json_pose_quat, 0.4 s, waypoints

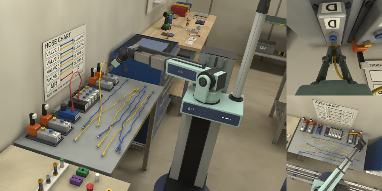R -256 -769 91, 0 -60 -80, 100 0 0, 11. Base. Camera 1712 33 1020, -86 -22 -46, -30 94 12
{"arm": {"position": [-0.256, -0.769, 0.091], "rotation": [0.224, 0.671, 0.671, -0.224], "gripper": 0.011}, "base": [0.000, 0.000, 0.000]}

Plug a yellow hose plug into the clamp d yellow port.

{"arm": {"position": [-0.256, -0.769, 0.077], "rotation": [0.218, 0.671, 0.675, -0.217], "gripper": 0.000}}
